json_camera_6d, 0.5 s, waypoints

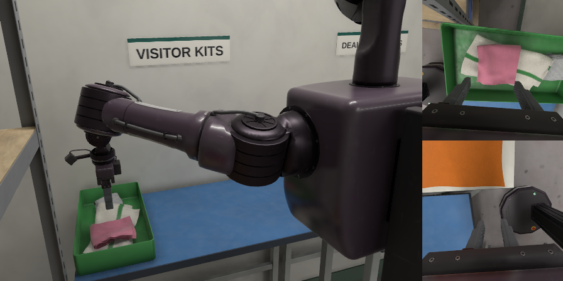R 447 182 1033, 2 95 30, 34 28 -90, 30. L -310 171 1017, 0 93 37, -32 -35 88, 82. Base. Camera 628, -3 -95 -30
{"right": {"position": [0.447, 0.182, 1.033], "rotation": [0.940, -0.125, 0.319, 0.342, 0.275, -0.899], "gripper": 0.030}, "left": {"position": [-0.310, 0.171, 1.017], "rotation": [-0.948, 0.121, -0.295, -0.319, -0.346, 0.882], "gripper": 0.082}, "base": [0.000, 0.000, 0.000]}

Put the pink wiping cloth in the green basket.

{"done": true}
